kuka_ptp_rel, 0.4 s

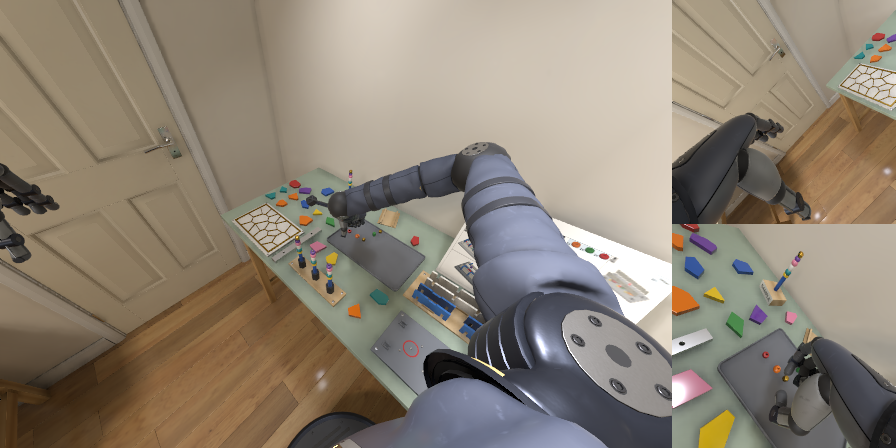R joints 94 48 -124 93 52 -70 114, 583 -366 99, -1 0 -100, 60 -80 0, 12, tips 18 28 106, 17 66 108, 7 43 74, -10 40 66, -21 39 59. L joints 77 37 -35 106 55 -115 42, 549 217 438, 0 0 -100, -100 0 0, 96, tips 15 12 123, 21 -106 124, 4 -106 125, -13 -107 122, -28 -104 102. Torso joints 749. Base. Head -31 44. Camera 121 -42 665, 62 -37 -69, -51 -86 0

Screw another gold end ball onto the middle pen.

R: PTP_REL {A1 -5.10, A2 7.80, A3 0.54, A4 -3.58, A5 -7.33, A6 17.76, A7 -16.52}
R: GRIP(11.4)
L: PTP_REL {A1 -0.06, A2 -0.01, A3 -0.04, A4 0.05, A5 -0.04, A6 0.03, A7 0.04}
